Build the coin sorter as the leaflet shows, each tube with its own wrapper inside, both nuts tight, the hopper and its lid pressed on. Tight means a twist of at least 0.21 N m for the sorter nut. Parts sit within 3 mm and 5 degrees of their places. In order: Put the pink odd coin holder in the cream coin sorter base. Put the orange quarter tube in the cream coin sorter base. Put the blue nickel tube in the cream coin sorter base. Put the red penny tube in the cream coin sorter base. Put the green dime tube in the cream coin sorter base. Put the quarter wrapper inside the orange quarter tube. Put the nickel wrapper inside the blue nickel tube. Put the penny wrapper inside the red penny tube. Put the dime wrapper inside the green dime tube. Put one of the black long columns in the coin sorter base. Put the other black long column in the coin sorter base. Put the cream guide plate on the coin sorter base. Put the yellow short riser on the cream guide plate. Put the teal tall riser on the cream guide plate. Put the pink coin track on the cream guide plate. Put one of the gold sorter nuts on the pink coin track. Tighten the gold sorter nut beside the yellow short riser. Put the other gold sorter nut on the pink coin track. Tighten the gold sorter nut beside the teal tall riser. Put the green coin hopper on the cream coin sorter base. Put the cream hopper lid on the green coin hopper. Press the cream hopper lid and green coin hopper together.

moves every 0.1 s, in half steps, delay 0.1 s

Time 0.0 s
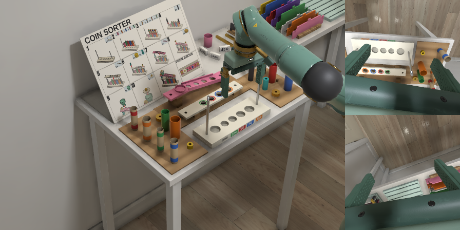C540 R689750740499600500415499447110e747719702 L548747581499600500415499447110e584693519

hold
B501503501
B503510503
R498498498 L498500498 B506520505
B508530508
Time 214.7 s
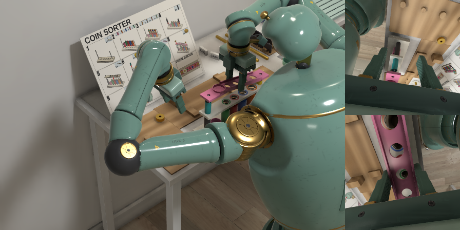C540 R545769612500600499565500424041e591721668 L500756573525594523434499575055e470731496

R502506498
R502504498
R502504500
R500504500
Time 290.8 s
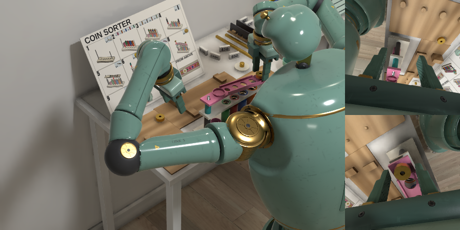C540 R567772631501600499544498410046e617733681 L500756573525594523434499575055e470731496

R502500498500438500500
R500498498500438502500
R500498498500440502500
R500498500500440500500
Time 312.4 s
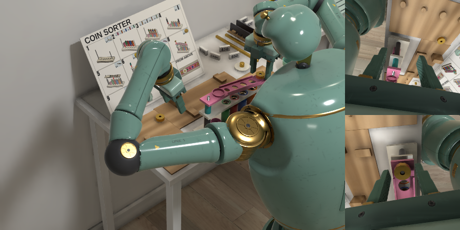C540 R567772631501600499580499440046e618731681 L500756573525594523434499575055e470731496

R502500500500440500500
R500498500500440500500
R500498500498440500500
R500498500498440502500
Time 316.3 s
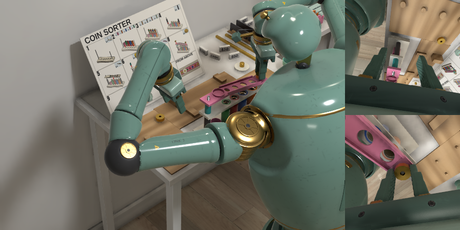C540 R567772632502600499481501598028e622720679 L500756573525594523434499575055e470731496

hold
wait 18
R500498498500508500500
R500498498500536500500
R500498500500564498500
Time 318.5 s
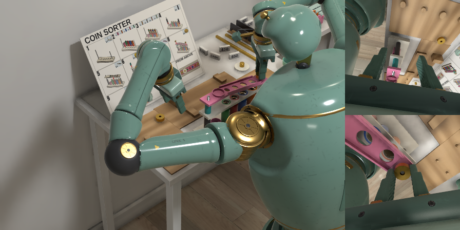C540 R567772632502600499483501599028e622721679 L500756573525594523434499575055e470731496

R502498500500578498500
R502498500502580500500
R500498498502578500500
R500498498500578498500
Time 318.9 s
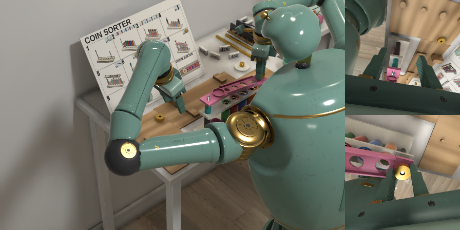C540 R568772632501600499543501590028e621723680 L500756573525594523434499575055e470731496

R500498498500578498500
R502498500502578500500
R502498500502578500500
R502498500502580498500
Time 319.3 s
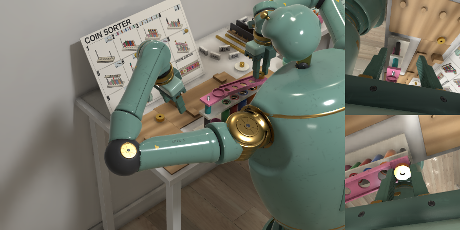C540 R568772631501600498586500551028e621725680 L500756573525594523434499575055e470731496

R500498500500578498500
R500498500500578498500
R502498500502578500500
R502498500502580500500
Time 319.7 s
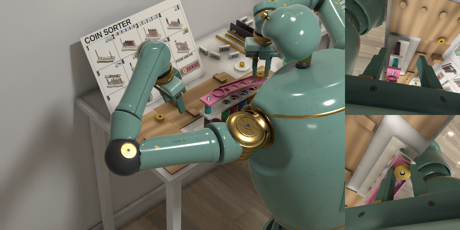C540 R568772631501600498600499501028e620728681 L500756573525594523434499575055e470731496

R502498500502580498500
R502498500500578498500
R500500498500580498500
R500500500500484500500
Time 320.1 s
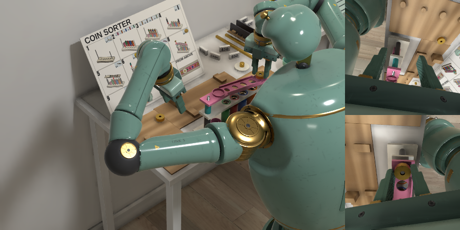C540 R568772631500600498579499439030e618731681 L500756573525594523434499575055e470731496

hold
R502498500500478500507
hold
hold
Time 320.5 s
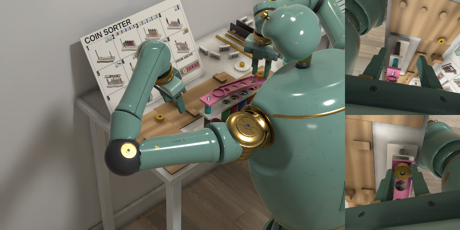C540 R568772631501600498587498451029e619730681 L500757573525594523434499575055e470731496

R502498500500500500517
hold
hold
R500500498
hold
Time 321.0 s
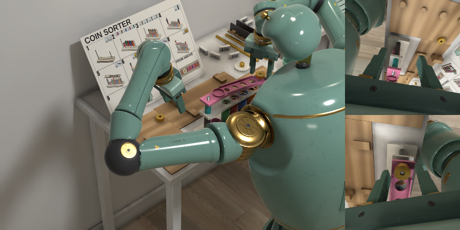C540 R568771631501600498587498451046e619730681 L500756573525594523434499575055e470731496

hold
hold
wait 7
R500500500500494500500
R500500500500472500500
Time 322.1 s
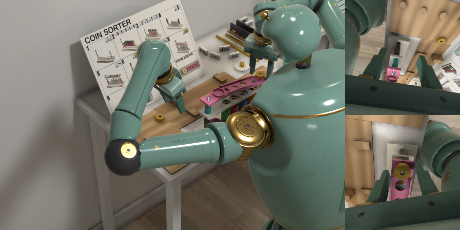C540 R568772631501600498587498451046e618730681 L500756573525594523434499575055e470731496

R502498500500450500500
R502498500500440502500
R500498498498438502500
R500498498498440500500
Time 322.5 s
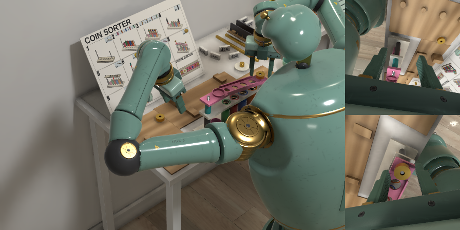C540 R568772631501600498599499487046e619729681 L500756573525594523434499575055e470731496

R500500500500440500500
R500500500500440502500
R502500500500440502500
R502500498500444500500
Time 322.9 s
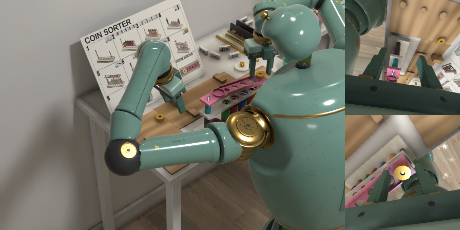C540 R568772632501600498595500532046e620726680 L500756573525594523434499575055e470731496

R502498498498468500500
R502500498500490500500
hold
R500498498500500500500
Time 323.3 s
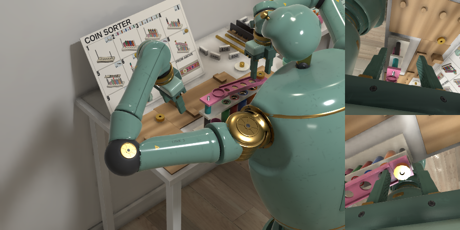C540 R568772631501600499586500551046e621725680 L500756573525594523434499575055e470731496

R500498498
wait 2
R500500500500500500497
hold
R502498500500500500497
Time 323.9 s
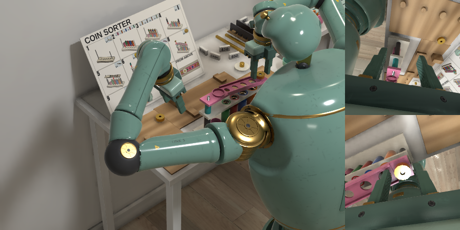C540 R568772631501600498586500551043e620725680 L500756573525594523434499575055e470731496

R502498498
R500498498500500500497
R500500500
R502500500500500500497
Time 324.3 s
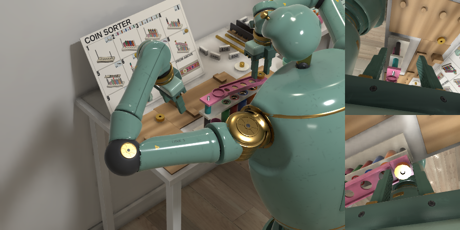C540 R568771631501600498586500551038e620725680 L500756573525594523434499575055e470731496

hold
R500498500500500500497
hold
R502500498500500500497
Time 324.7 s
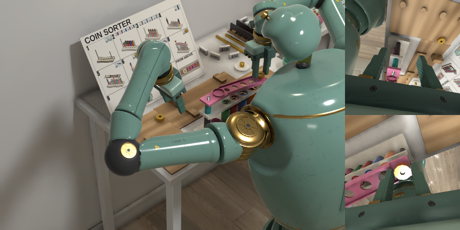C540 R568772631501600498586500551032e620725680 L500756573525594523434499575055e470731496

R502500498
R500500500500500500497
R500498500
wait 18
R502498500500502500500
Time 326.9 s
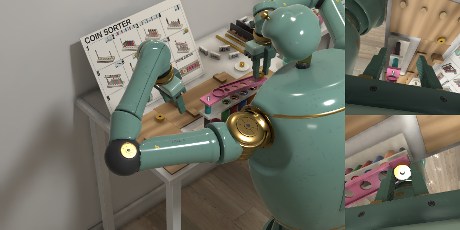C540 R568772631502600498586500551028e620725680 L500756573525594523434499575055e470731496

R502498500500510500500
R502498500502518500500
R500498498502520500500
R500500498500522500500
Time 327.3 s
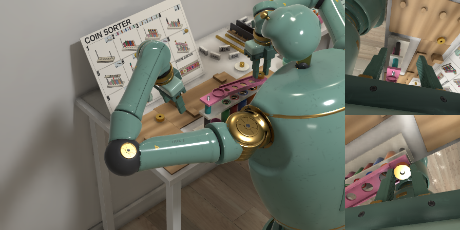C540 R568772631502600499590499543028e620726680 L500756573525594523434499575055e470731496

R500500500500522500500
R500498500500496500500
R502498498500486500500
hold
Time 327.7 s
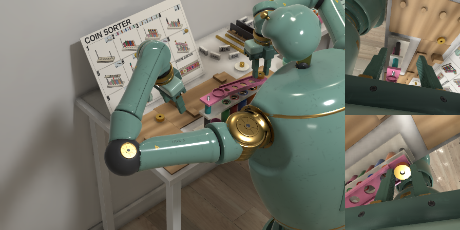C540 R568772631502600498593499537029e620726680 L500756573525594523434499575055e470731496

hold
hold
R502498498500500500518
hold
hold
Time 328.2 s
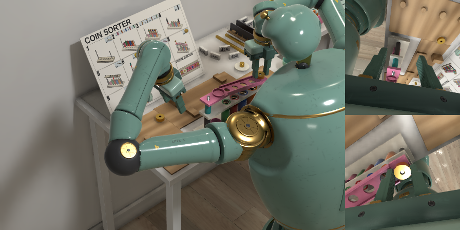C540 R568772631502600499592499540043e620726680 L500756573525594523434499575055e470731496

R500500500
hold
hold
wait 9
R500500500500498500500
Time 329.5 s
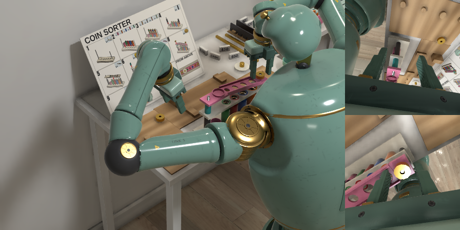C540 R568772631502600498592499540046e620726680 L500756573525594523434499575055e470731496

hold
R500498500500498500500
hold
R502500500
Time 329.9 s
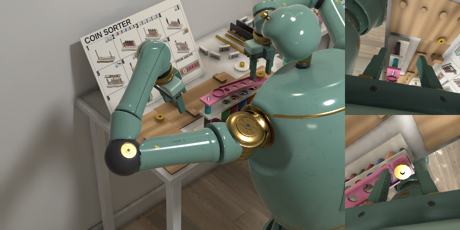C540 R568771631502600498591499541046e620726680 L500756573525594523434499575055e470731496

R502500500
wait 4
R500498500500500500494
hold
R502500500500500500494
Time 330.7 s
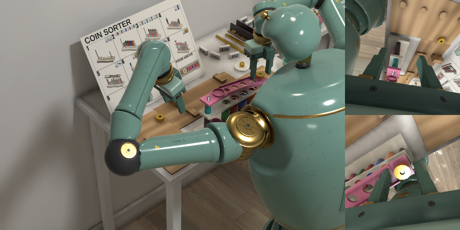C540 R568771631502600498591499541040e620726680 L500756573525594523434499575055e470731496

hold
R500500500500500500494
hold
R502498500500500500494
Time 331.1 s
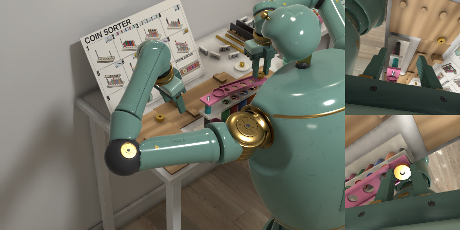C540 R568772631502600498591499541028e620726680 L500756573525594523434499575055e470731496

hold
hold
hold
hold
R500498500
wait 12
R500498500500500502504
hold
R500498500500500500500
hold
hold
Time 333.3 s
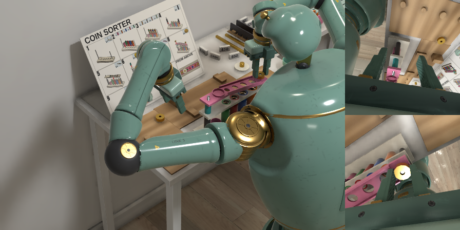C540 R568772631502600498591499542027e620726680 L500756573525594523434499575055e470731496

hold
R502498500502510500500
R502498500502518500500
R500498500500520500500
R500498500500520500500
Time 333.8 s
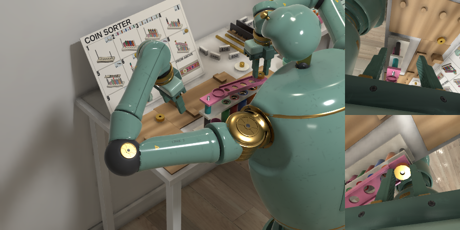C540 R568772631502600499593499537027e620726680 L500756573525594523434499575055e470731496

R500498500500522500500
R500500500500496500500
hold
hold
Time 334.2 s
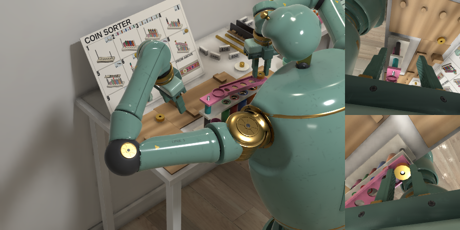C540 R568772631501600498596499528028e620726680 L500756573525594523434499575055e470731496

hold
hold
R500500500500500500519
hold
hold
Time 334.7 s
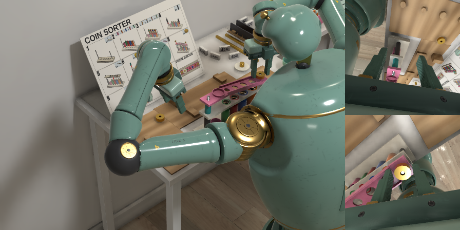C540 R568772631502600498595499532036e620726680 L500756573525594523434499575055e470731496

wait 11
R502498498
hold
R500498500
R500498500
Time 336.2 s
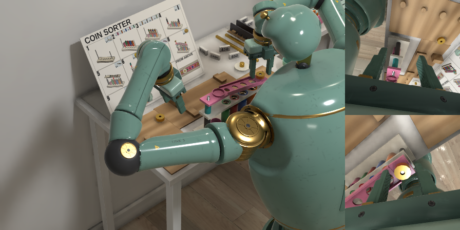C540 R568771631502600498595499532046e620726680 L500756573525594523434499575055e470731496

hold
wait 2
R502498500500498500500
hold
R502500498500498500500
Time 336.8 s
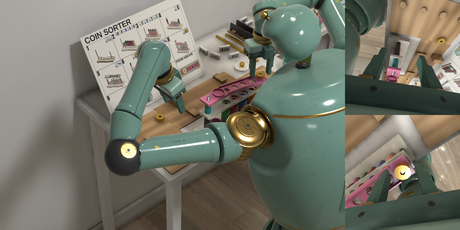C540 R568771632502600498595499533046e620726680 L500756573525594523434499575055e470731496

hold
hold
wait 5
R502498500500500500460
R502498500500500500460
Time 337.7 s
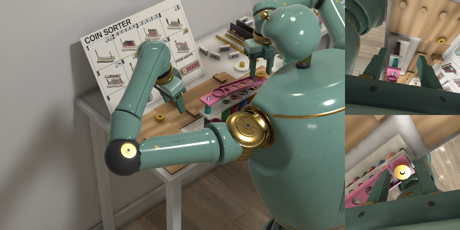C540 R568771631502600498594499533046e620726680 L500756573525594523434499575055e470731496

R500500498500500500460
R500500498500500500490
R500500498500500500490
R502500500500500500490
hold
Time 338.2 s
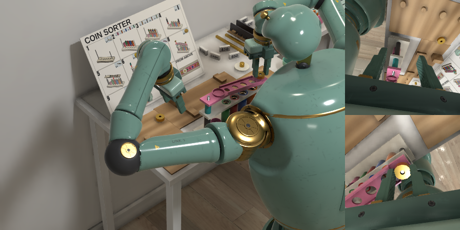C540 R568771631502600498594499533027e620726680 L500756573525594523434499575055e470731496

hold
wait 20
R500498498
hold
hold
